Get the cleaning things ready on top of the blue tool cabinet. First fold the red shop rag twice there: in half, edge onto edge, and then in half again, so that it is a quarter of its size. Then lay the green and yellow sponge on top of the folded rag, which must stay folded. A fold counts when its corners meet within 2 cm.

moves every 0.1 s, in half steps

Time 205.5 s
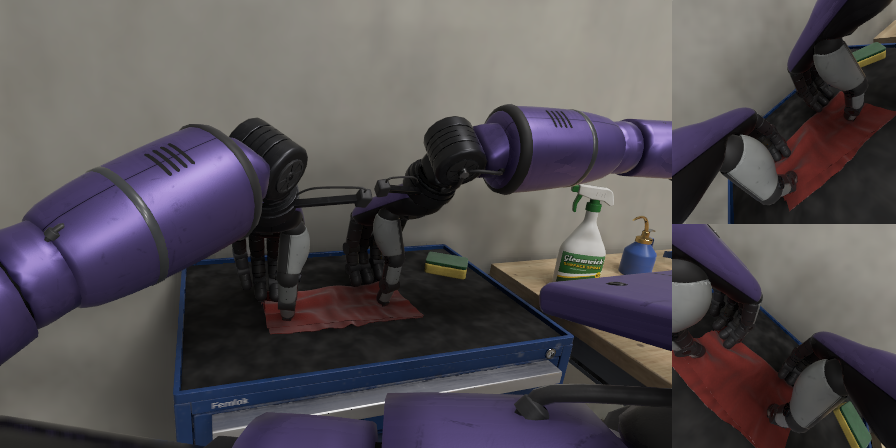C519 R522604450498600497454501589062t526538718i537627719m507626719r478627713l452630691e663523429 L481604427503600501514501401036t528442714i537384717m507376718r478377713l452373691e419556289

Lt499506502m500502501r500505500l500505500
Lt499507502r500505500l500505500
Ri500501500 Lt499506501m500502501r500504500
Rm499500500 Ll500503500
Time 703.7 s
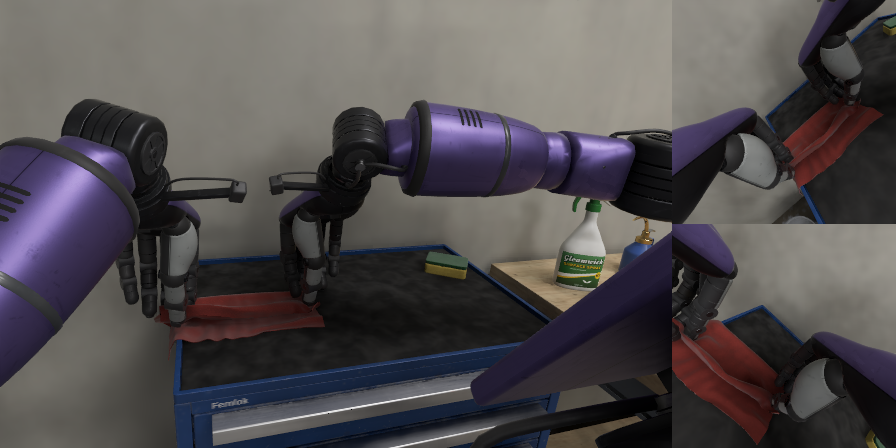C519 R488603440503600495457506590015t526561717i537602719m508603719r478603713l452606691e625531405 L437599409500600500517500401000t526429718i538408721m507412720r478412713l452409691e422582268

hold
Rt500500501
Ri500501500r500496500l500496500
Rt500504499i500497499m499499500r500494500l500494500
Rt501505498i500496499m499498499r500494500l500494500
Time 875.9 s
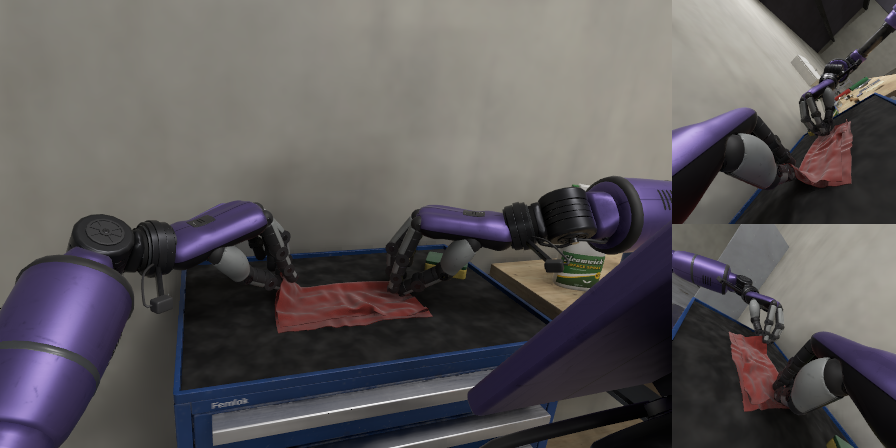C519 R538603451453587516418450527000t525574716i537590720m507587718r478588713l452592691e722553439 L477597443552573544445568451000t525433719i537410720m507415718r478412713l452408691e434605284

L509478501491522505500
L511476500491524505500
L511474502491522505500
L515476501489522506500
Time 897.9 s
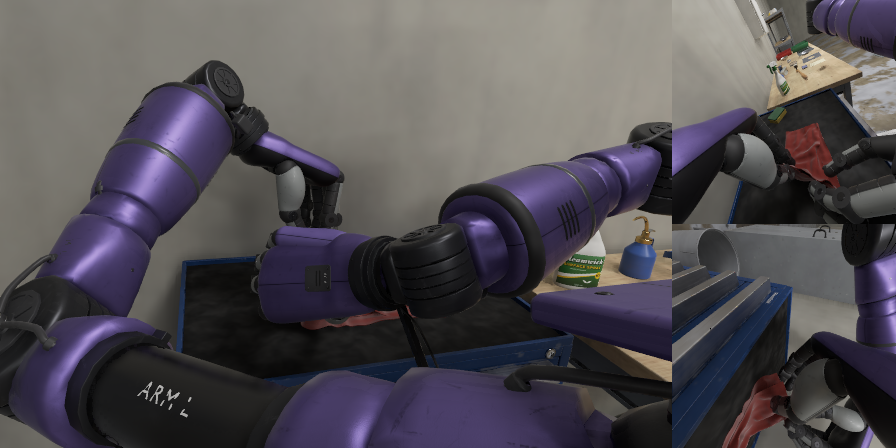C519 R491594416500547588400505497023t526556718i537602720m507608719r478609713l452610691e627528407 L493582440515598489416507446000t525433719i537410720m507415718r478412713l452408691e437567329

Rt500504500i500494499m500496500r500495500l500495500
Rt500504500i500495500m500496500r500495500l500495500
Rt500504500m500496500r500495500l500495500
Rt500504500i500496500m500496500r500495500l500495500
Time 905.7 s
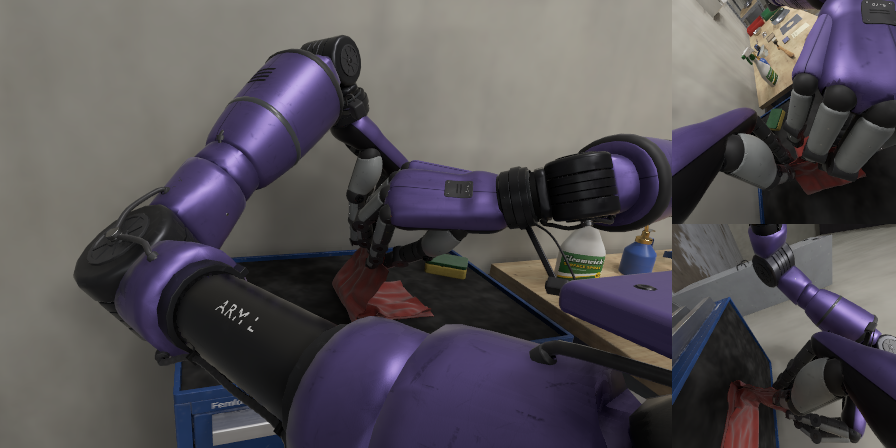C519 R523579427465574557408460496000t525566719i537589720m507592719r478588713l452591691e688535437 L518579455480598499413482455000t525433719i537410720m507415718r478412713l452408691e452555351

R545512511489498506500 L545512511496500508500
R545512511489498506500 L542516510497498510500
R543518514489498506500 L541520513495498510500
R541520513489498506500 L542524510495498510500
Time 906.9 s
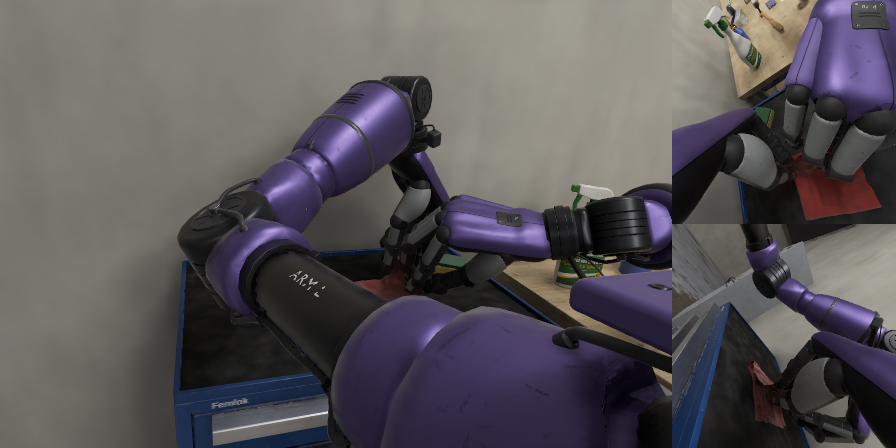C519 R542593433452577542415447500000t525566719i537589720m507592719r478588713l452591691e722558438 L536595461462591486420460456000t525433719i537410720m507415718r478412713l452408691e472554368

R504506499 L504504499
hold
hold
hold
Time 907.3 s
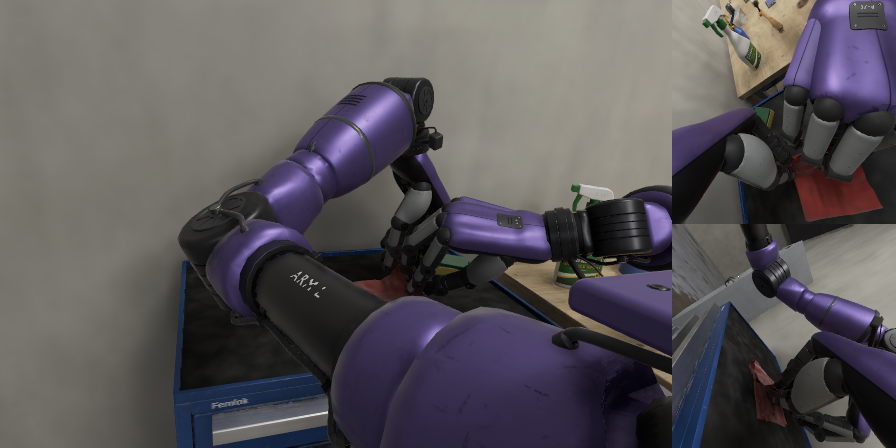C519 R543594433452577542415447500000t525566719i537589720m507592719r478588713l452591691e723559438 L536596461462591486420459456000t525433719i537410720m507415718r478412713l452408691e472554368

R504498499 L502500499
R509500501 L507500502
R514500503 L511502502
R516502503 L514502503
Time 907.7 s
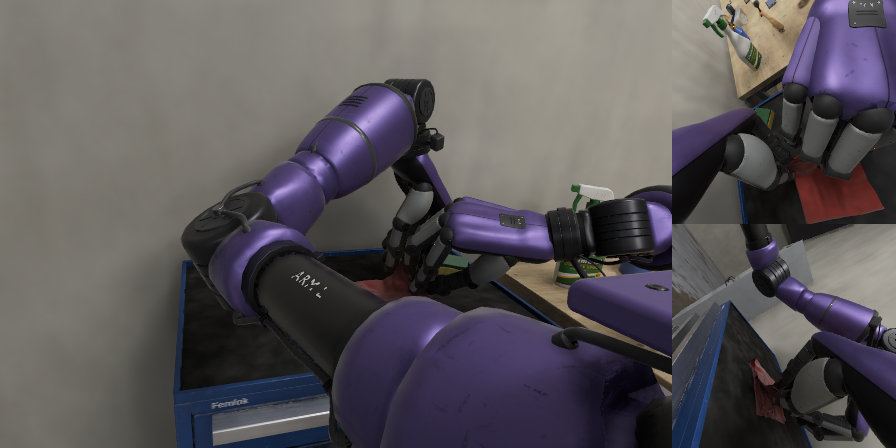C519 R545594434452577542415447500000t525566719i537589720m507592719r478588713l452591691e725559438 L538596461462591486420460456000t525433719i537410720m507415718r478412713l452408691e473554369

R513506502498500501500 L511506502
R511512500 L509508501
R506514500 L504512499500500500500e514500510
R503514497 L501512497e514506508
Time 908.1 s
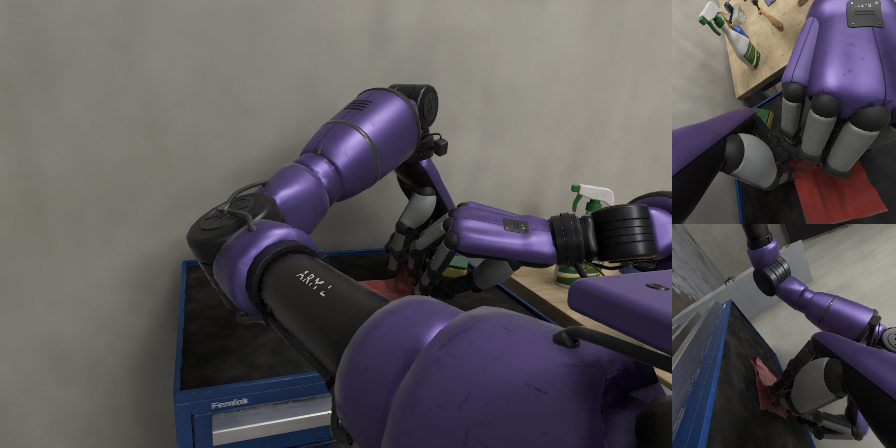C519 R546597434452577541415447501000t525566719i537589720m507592719r478588713l452591691e728561437 L539599462461591485420459456000t525433719i537410720m507415718r478412713l452408691e474555370

R501514496 L501508497e514508508
R501512496 L503508497
R501508497 L502506499
R501504497
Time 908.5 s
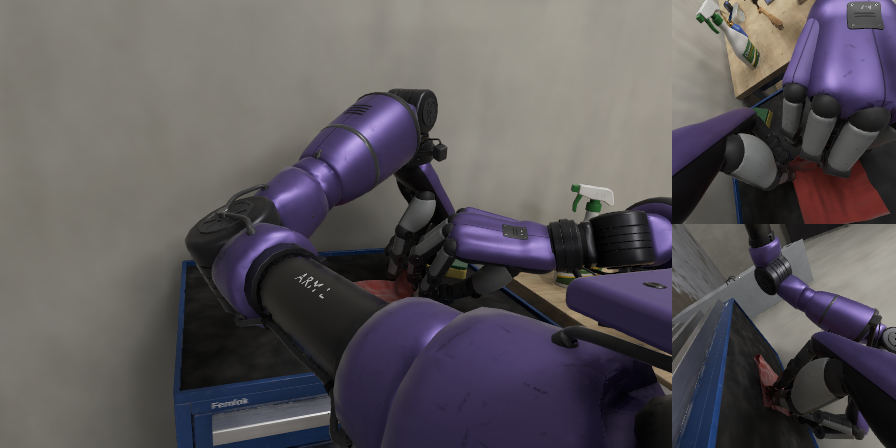C519 R547599434452577541415447501000t525566719i537589720m507592719r478588713l452591691e728563437 L539601462462591486420459456000t525433719i537410720m507415718r478412713l452408691e474556369

L501500497
hold
hold
hold
R502498499
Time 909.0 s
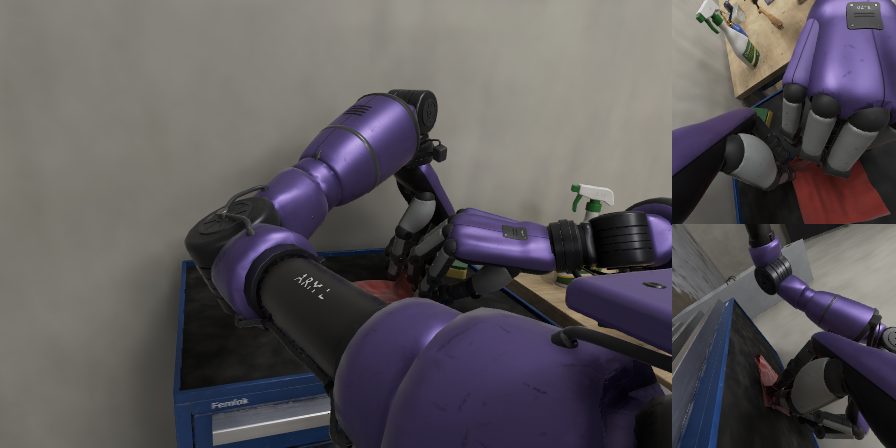C519 R547600434452578541415447501000t525566719i537589720m507592719r478588713l452591691e728563437 L539601462462591486420459456000t525433719i537410720m507415718r478412713l452408691e474556369

R503498503
hold
hold
hold
R497498497 L499496496i499508497
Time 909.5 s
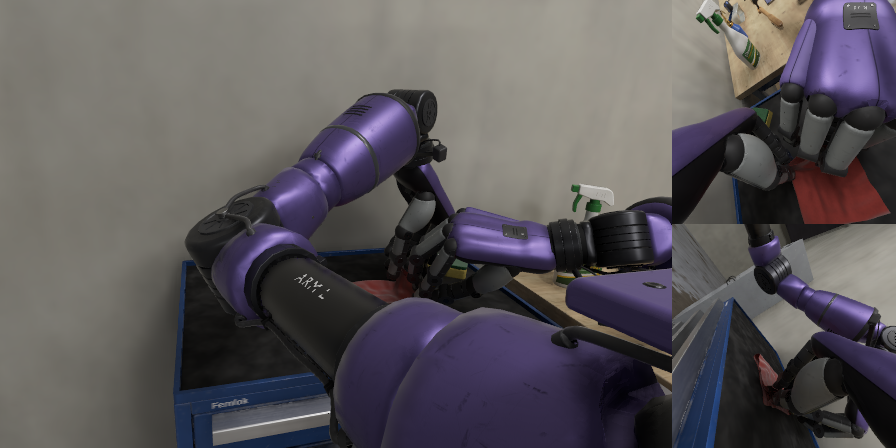C519 R547600435452578541415447501000t525566719i537589720m507592719r478588713l452591691e729563437 L539601462462591486420459456000t525433719i537410720m507415718r478412713l452408691e474556369

R495496498t502505498i501507502m500503500r500504500l499505500 L496494495t502488495i500504498m500495500r500495500l499496500
R493494498t502498499i500509501m500510500r500511500l500508499 L494494494t502501498i500495500m500493501r500489500l500492499
R495494498t502492499i500517501m500514500r501510499l499515500 L495494493t501510499i500487499m500486501r501490499l500488500
Rt501490500i500516499r500511499l500510500 Lt502508499i500481500m500486501r500489499l500491500
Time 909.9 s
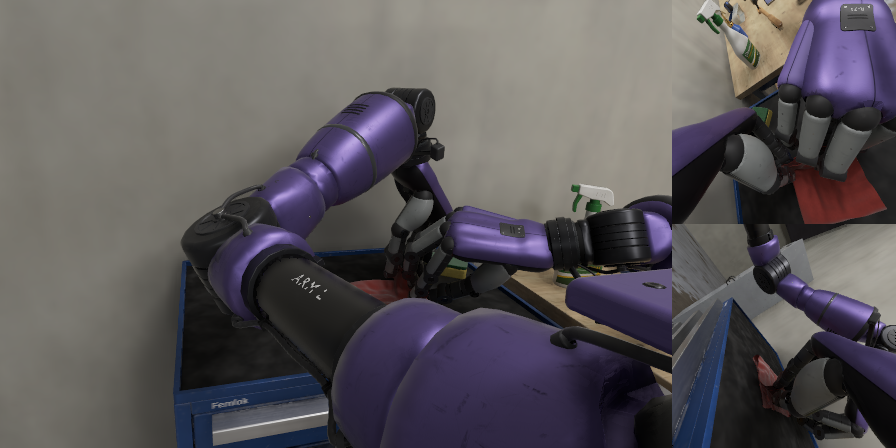C519 R546599435452578541415447501007t526564718i537595722m507601719r478597712l452600691e727562437 L538600461462591486420460456001t525436718i536409721m507408719r478403713l452401691e473556368

R502496499t500493500r500510500l500511500 L501496497t501508500i500483499m500486501r500490500l500489500
R506494500i500505498 L506496500t500502500i500492500
R511494500l500504500 L509494501
R517496500i500499500 L516494503
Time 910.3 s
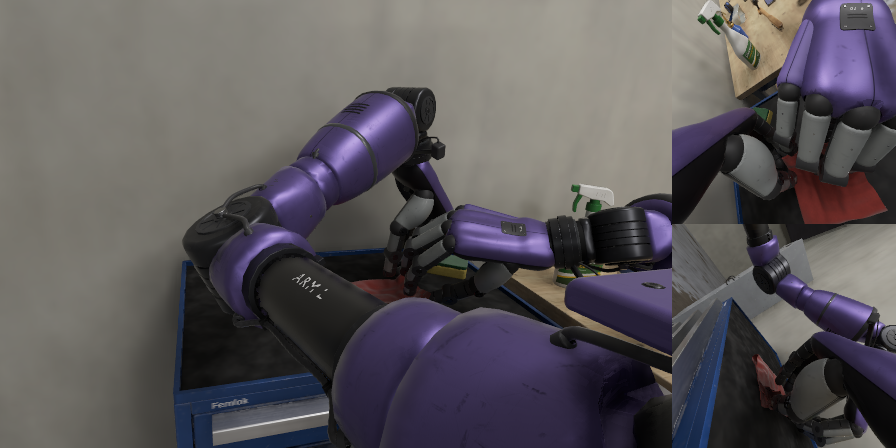C519 R547598436452578541415447501023t526557718i537607719m507606719r478607712l452610691e728562437 L539600462462591485420460456023t526443718i536393720m507394720r478393713l452390691e474556369

R523496500 L521496505i500501500
R525494499 L522496507
R526492501 L521490505
R522484501 L521480505
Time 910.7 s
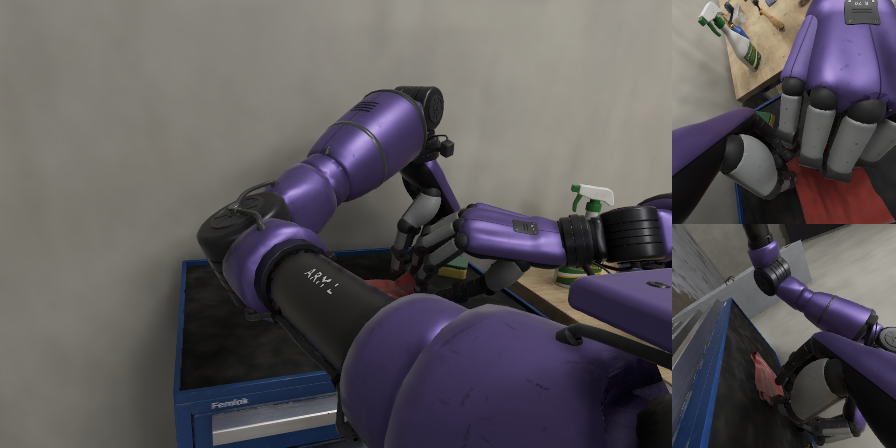C519 R551597436452577541415447501022t526557718i537606720m507606719r478607712l452611691e734561436 L542599463462591485420459456022t526442718i536394720m507394720r478393713l452390691e478554371

R519474499 L518472504
R516464498 L514464503
R510460498 L511460500
R506474498 L506474498
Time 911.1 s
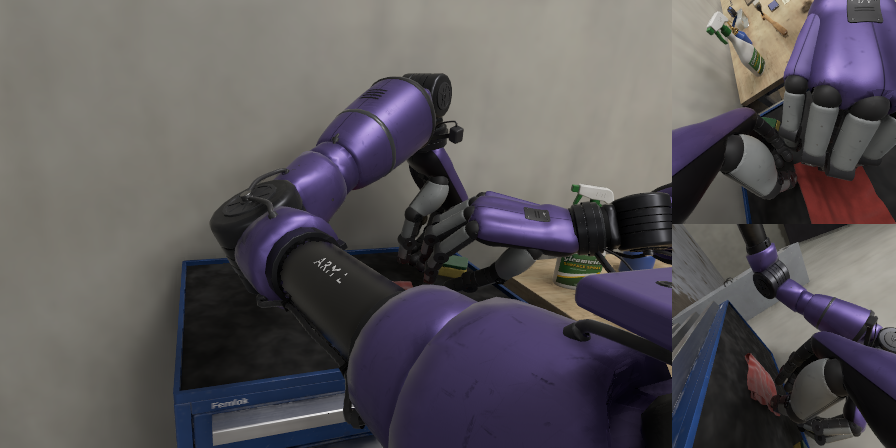C519 R555592437452577541415447501022t526557718i537606720m507606719r478607712l452611691e738556436 L546593465462591485420459456022t526442718i536394720m507394720r478393713l452390691e481551374

hold
R499500498 L499500498
hold
hold
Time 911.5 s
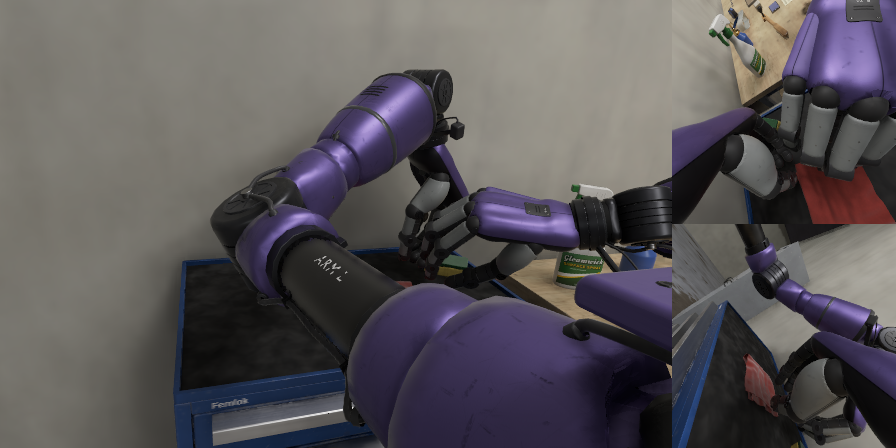C519 R555590437452578541415447501022t526557718i537606720m507606719r478607712l452611691e738554436 L546591465462591485420459456022t526442718i536394720m507394720r478393713l452390691e481550374

hold
hold
L501498497
hold
hold
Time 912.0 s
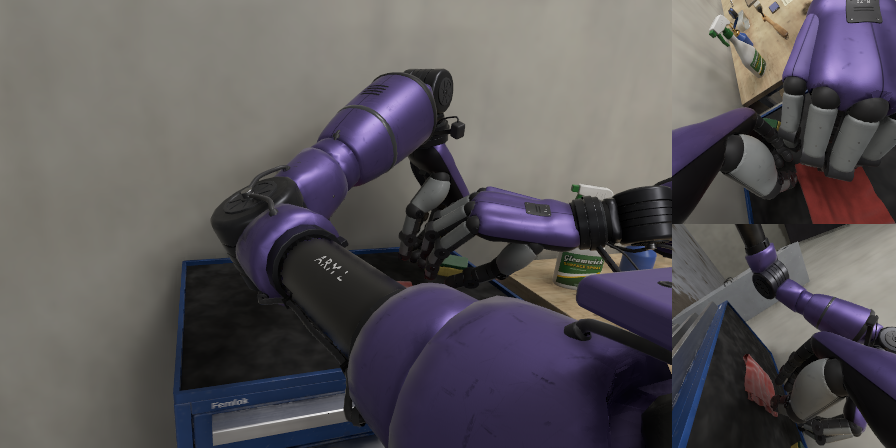C519 R555590437452578541415447501022t526557718i537606720m507606719r478607712l452611691e738555436 L546591465462591486420459456022t526442718i536394720m507394720r478393713l452390691e481550374

R507496502t500506500i500494500m500495500r500496500l500495500 L486492492501496497500t500495500i500506500m500506500r500505500l500504500
R511492507498502501500 L467486486504490494500
R515488512494504502500t500506500i500494500m500495500r500496500l500495500 L450482480507486489500t500495500i500506500m500506500l500504500
R516488513492504501500t500505500i500494500m500495500r500496500l500495500 L441482477506484487500t500496500i500506500m500506500r500505500l500504500e446516464
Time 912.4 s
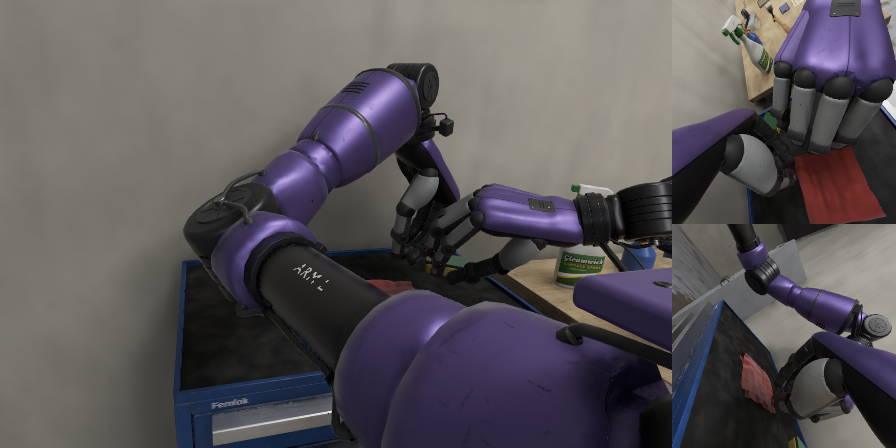C519 R557588439452578540416447503011t526563718i537600720m507601719r478603712l452606691e740554436 L540589463466593486421464450011t526438718i536400720m507400720r478397713l452394691e474552369

R519490518492504501500t500505500i500494500m500495500r500496500l500495500 L436484476505482485500t500496500i500506500m500506500l500504500
R518492521492504501500t500505500i500493500m500495500r500496500l500495500 L436484476507480485500t500496500i500507499m500506499r500505500l500504500
R516494522492506501500t500505500i500495500m500495500r500496500l500495500 L444486476508478482500t500496500i500505499m500505499r500505500l500504500
R515494522492506503500t500505500m500495500r500496500l500495500 L451490477510478481500t500496500r500505500l500504500
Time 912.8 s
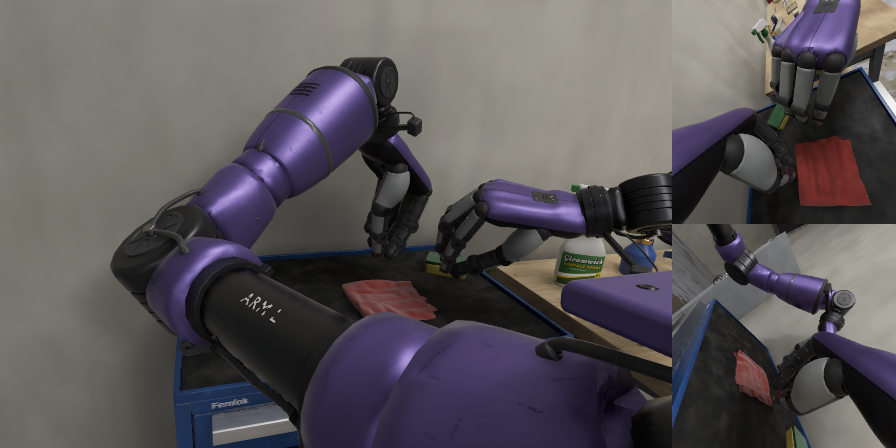C519 R562587443453580536416446510000t527569718i537592720m507594719r478598713l452598691e745552434 L527586458481598491427479435000t526432718i536408719m507407719r478404713l452399691e458556357

R513496523491506503500t500504499i500497499m500499500r500494500 L462498482513480483500t500495500m500502500r500505500l500504500
R512500527489506504500t501511496i499493497m500497498r500495500 L469502484515480484500t500499499m500499500l500504500
R510502526489506504500t501517494i499491496m500496498 L475504484516482486500t501494498i500504499m500501500l500503500
R507506525489506506500t501513496i499492497 L474504482518482485500t501486495i500509497m500504498
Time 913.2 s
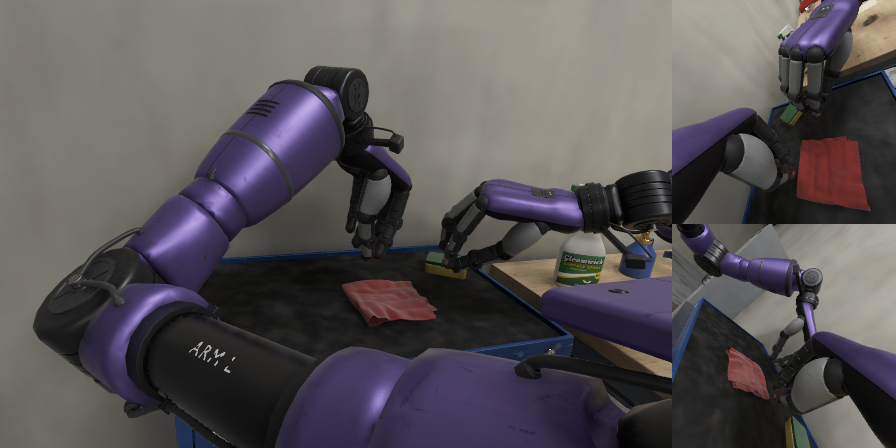C519 R564587449451582531419445518000t526574717i537592720m507590718r478592713l452596691e748554433 L521586456493600502436497423000t526429717i537409719m507408719r478408713l452404691e446565343

R504508524491506505500t501505499i500496499m500500501 L477506483517482483500t502477492i499512495m500507497
R505512526491506505500t500499500i500498499m500502501 L479510484517482483500t502484495i499509497m500504499
R503512525491506505500i500498499 L482512485517482483500t501492497i499506498m500500501
R503514525491506505500 L484514485517482483500t500501500i500502500m500498501
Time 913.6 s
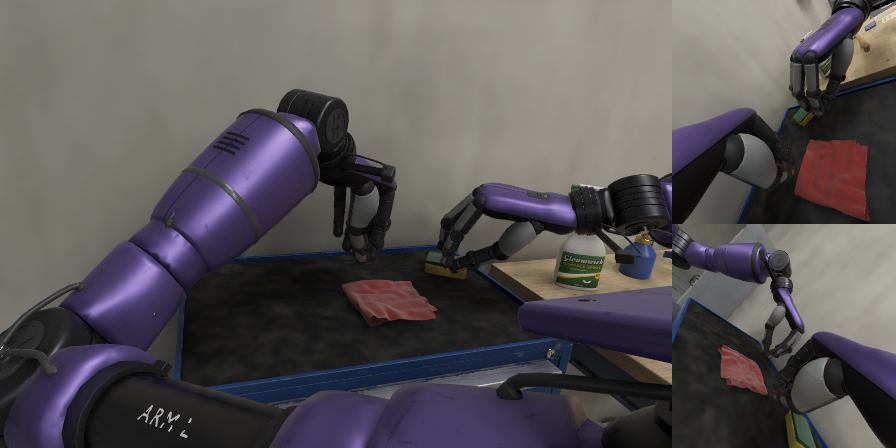C519 R564590455449582527421443525000t526572717i537592720m507592719r478592713l452596691e750557432 L518588454504598517449517416000t526427716i537408719m507411718r478408713l452404691e437574326

R502514523493506505500 L486518484518484485500t500502500i500502500
R499512522492506503500 L488522485518484485500i500501500e484542438
R497512516492504503500 L496520489516486486500
R498510511495504504500t500502499 L498518490511490490500i500501499
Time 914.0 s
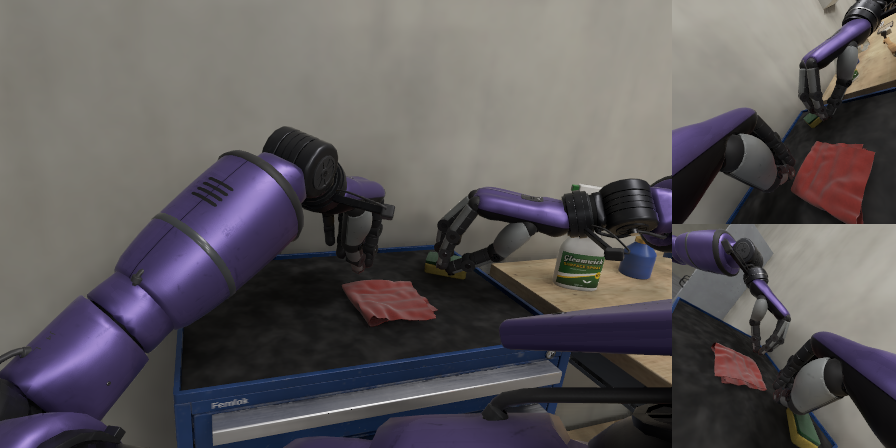C519 R564593459448582523424443531000t526572717i537592720m507592719r478592713l452596691e750560432 L516592452512594532462534414000t526430717i537409720m507410718r478408713l452404691e431582310

R501508508 L500514494508492493500t501494499i500503499m500501500
R499504504501502502500 L501510496504494494500t502485495i499508497m500503499
R498500501500502500500 L501506496501498497500t501491497i499505498m500502499
R499500498 Lt500500499i500501499m500499500
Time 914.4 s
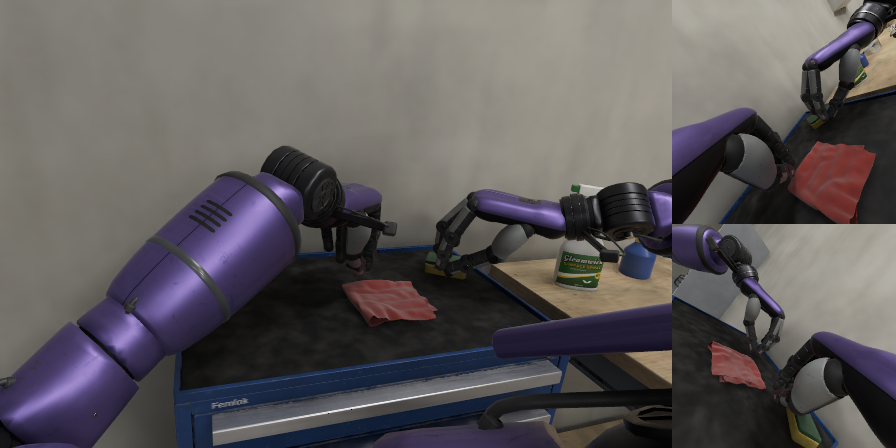C519 R564594461448582523425443532000t526572717i537592720m507592719r478592713l452596691e750562432 L516594452514592536466538414000t525427716i537409719m507411718r478408713l452404691e430586304

Rt501502500 Lt501501500
Li500501500
Rt501503500i499497499 Lt501500500i500501500
hold
L499500498
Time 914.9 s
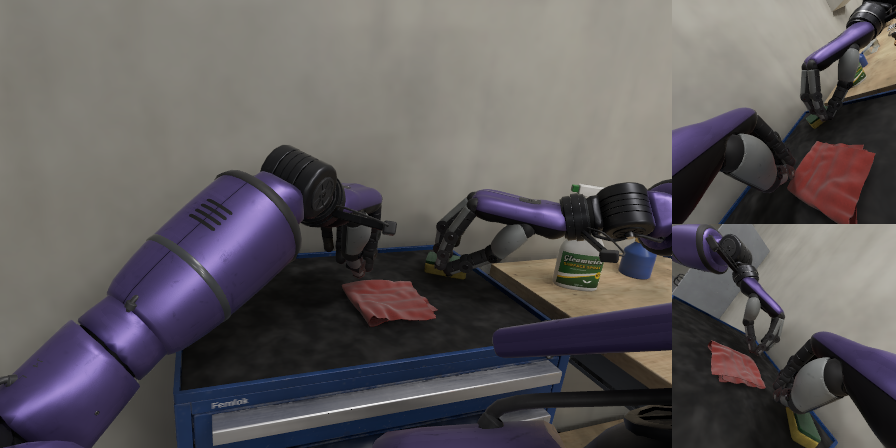C519 R564594461448582523425443533000t526572717i537592720m507592719r478592713l452596691e750562432 L516594452514593535466537414000t526429716i537408720m507410718r478408713l452404691e430586305

Ri500497499 L498500501t501495499i500503499m500501500
Lt502486496i499508497m500503499
L499498498t502483495i499509497m500504499
Rt500502499 Lt501492498i499506498m500501500
Lt501501500i500502499m500499500
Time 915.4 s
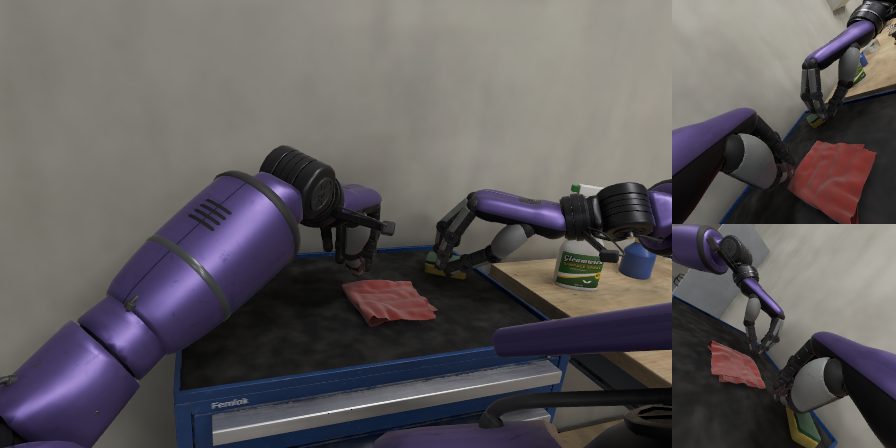C519 R564594461448582523425443533000t526572717i537592720m507592719r478592713l452596691e750562432 L516594452514593535466537414000t525426716i537408720m507411719r478408713l452404691e430586305

R498498490501500502500 L506498500t501502500i500501499
R495500481501498504500 L517498506502504499500i500501500m500499500
R490500467503498508500 L531500510503508497500i500501500
R487500458503498509500 L539500513503512497500
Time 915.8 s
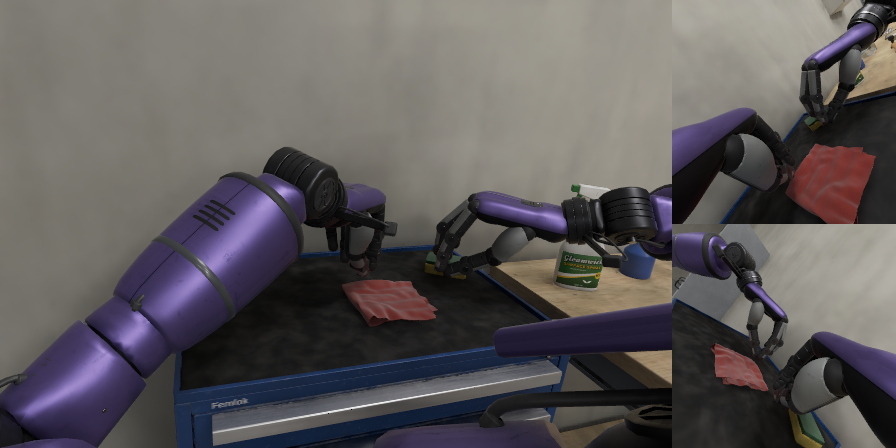C519 R563594458446581523425441532000t526572717i537592720m507592719r478592713l452596691e750566431 L518594453515592535464538415000t525428716i537408720m507410718r478408713l452404691e431587307

R483504453503496509500 L546500515504514494500t501496499i500503499m500501500
R480504452504494511500 L549500516506514494500t501499500i500501499m500500501
R480506452505494513500e483580483 L546502515506514494500
R478508451505494513500e478600474 L546504515506516494500m500499500
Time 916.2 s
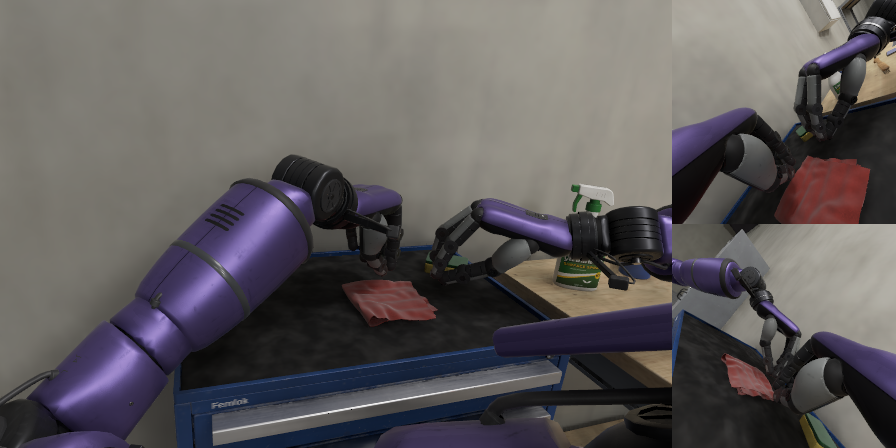C519 R558595448439575524430434527000t526572717i537592720m507592719r478592713l452596691e748579428 L529595458523591535456542421000t526428716i538408719m507410719r478408713l452404691e435590313

R477510453505496513500e473608467 L545506513506516494500i499502500
R476510458505496513500e472604463 L545508513505516492500
R479514461504496511500e474592465 L539512507506510494500
R483518470e475572471 L532514501505504496500
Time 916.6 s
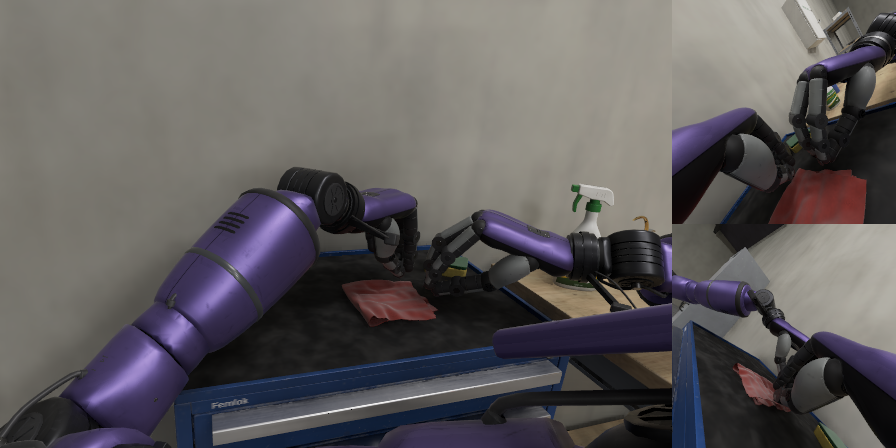C519 R554596440433570524434429523000t526572717i537592720m507592719r478592713l452596691e743600421 L538597460530589534449545427000t525429717i537408720m507409719r478408713l452404691e439594317

R486518480e477552477 L524516496
R489514487e481536483 L517512494
R500504494498498501500 L499496498500500500500
R501504508
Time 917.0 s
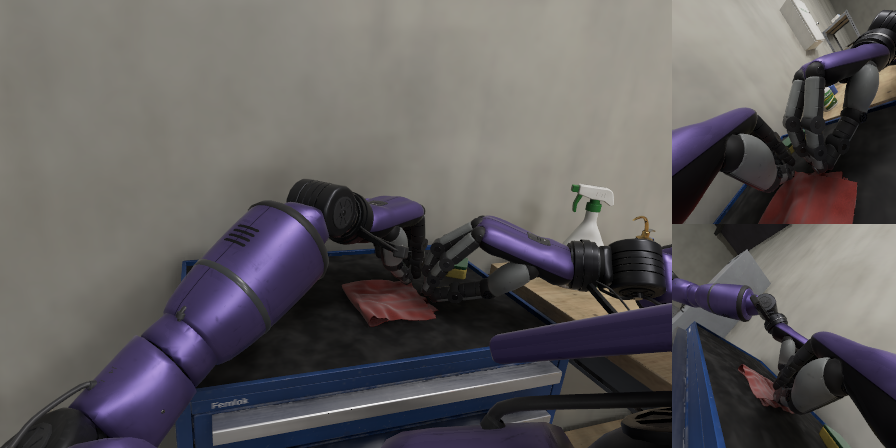C519 R553596438432568528436427522000t525572717i537592719m507592719r478592713l452596691e742605419 L542600460531588535449547428000t526429717i537408720m507409719r478408713l452404691e440596317

Lt501498500i500502499
R492518524497500499500
R484538525495496498500
R503498501501500502500
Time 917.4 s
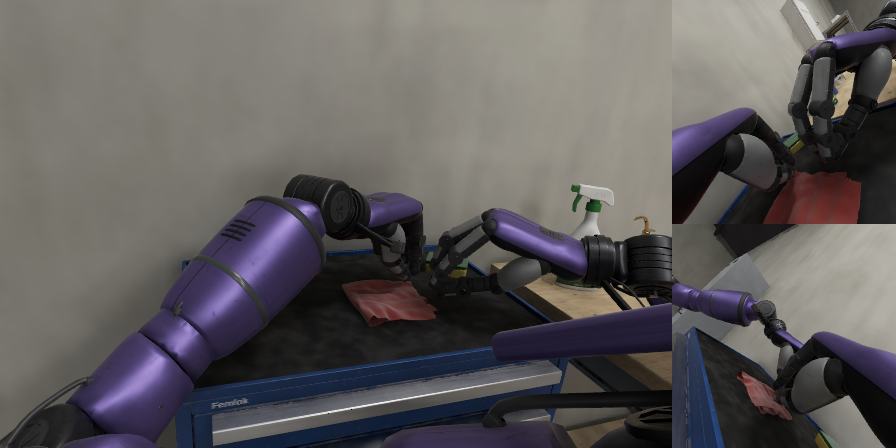C519 R553595435432568527435427522000t525572717i537592719m507592719r478592713l452596691e742605419 L542598460531588535448547428000t526428717i537408720m507409719r478408713l452404691e440595317

R513482478501500502500e506496498 L501502502
hold
R518466479503504503500e505500496 L507490495
hold
